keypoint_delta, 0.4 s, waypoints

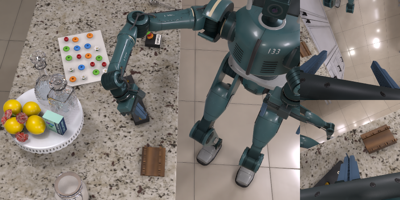R -22 1405 894, 50 86 -13, -24 0 -97, 2. L 410 1173 726, 0 100 0, 84 0 -54, 110. Base. Camera 1526, 0 83 56, 100 0 0

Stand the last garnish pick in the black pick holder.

R456541570560442469561442478 L500500500 B500500500
